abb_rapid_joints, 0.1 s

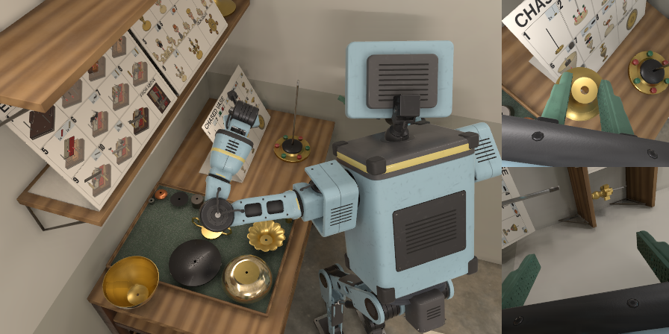R joints 63 26 -33 138 18 -35 -60, 477 -34 341, 62 70 34, -23 -25 94, 110. L joints 107 90 -40 126 93 -87 30, 437 410 314, 62 -8 -78, -13 -99 0, 30. Torso joints 366. Base. Camera -591 700 1274, 64 -21 -74, -32 -95 -1
T_ROB_R: MoveAbsJ [63.0,25.5,-32.6,138.1,17.7,-34.5,-59.6], vmax, fine, tool0;
T_ROB_R: g_MoveTo 109.6;
T_ROB_L: MoveAbsJ [107.4,89.6,-39.9,126.2,92.7,-86.7,30.4], vmax, fine, tool0;
T_ROB_L: g_MoveTo 29.9;
Set_torso [365.6];
Set_base [0.0,0.0,0.0];

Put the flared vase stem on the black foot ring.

T_ROB_R: MoveAbsJ [62.1,25.8,-32.7,138.0,17.5,-33.7,-59.8], vmax, fine, tool0;
T_ROB_L: MoveAbsJ [111.0,79.5,-38.0,124.5,92.1,-93.9,32.8], vmax, fine, tool0;
T_ROB_L: g_MoveTo 0.3;
Set_torso [369.7];
